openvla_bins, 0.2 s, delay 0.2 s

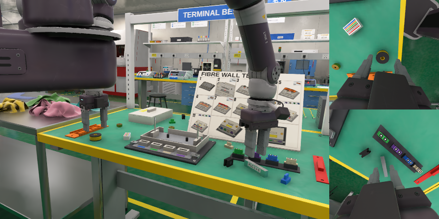R 260 119 656, -2 98 21, 92 -6 38, 32. L -266 63 880, -2 98 21, -68 14 -72, 64. Base. Camera 308, 2 -98 -21

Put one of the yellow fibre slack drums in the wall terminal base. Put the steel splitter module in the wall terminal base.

128 141 129 128 128 128 86 126 140 133 128 128 128 174 128 128 128
